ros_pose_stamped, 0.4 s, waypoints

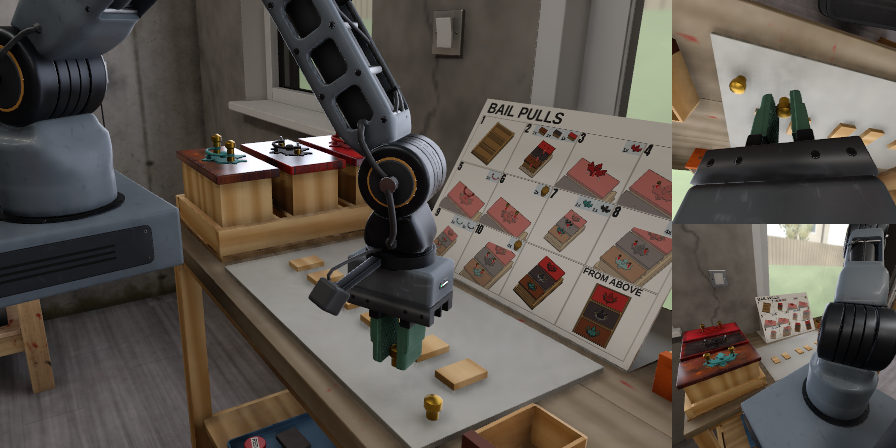R 288 -406 58, 0 -1 -100, -31 95 -1, 17. Base. Camera -81 -795 376, 56 76 -32, 80 -60 0
pose: {position: {x: 0.2885, y: -0.4061, z: 0.0584}, orientation: {x: 0.158, y: -0.987, z: 0.003, w: 0.000}}
gripper: {position: 0.0173}
base: {forward: 0.0000, left: 0.0000, turn_left: 0.000}

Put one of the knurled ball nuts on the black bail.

pose: {position: {x: 0.3240, y: -0.3079, z: 0.1084}, orientation: {x: 0.382, y: -0.924, z: -0.002, w: 0.000}}
gripper: {position: 0.0003}
base: {forward: 0.0001, left: 0.0000, turn_left: -0.001}
